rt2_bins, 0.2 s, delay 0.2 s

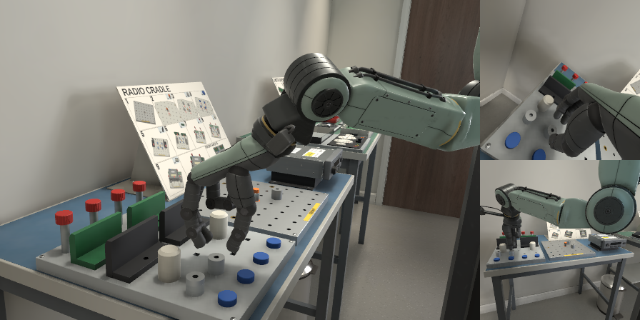R 518 -111 899, 0 0 -100, 64 -77 0, 30, tips 19 32 149, 31 81 150, 8 81 150, -13 48 79. Base. Camera 737 384 1157, -44 -87 -24, -90 44 5

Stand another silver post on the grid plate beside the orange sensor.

0 128 127 115 126 128 128 187 128 128 128 128 128 128 128 128 128 128 128 128 128 128 128
